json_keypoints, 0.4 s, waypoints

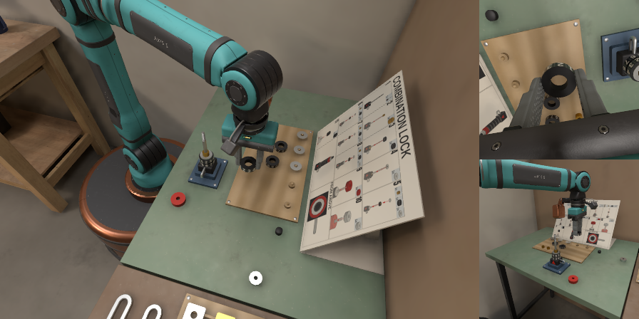R 453 -363 147, 0 0 -100, -95 32 0, 37. Camera 406 -769 655, 4 63 -78, 100 -6 0
{"arm": {"points": [453.5, -362.9, 267.0, 480.6, -371.8, 147.0, 426.1, -353.6, 147.1]}}

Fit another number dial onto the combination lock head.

{"arm": {"points": [372.4, -299.0, 316.6, 388.6, -318.4, 196.6, 356.2, -279.5, 196.6]}}
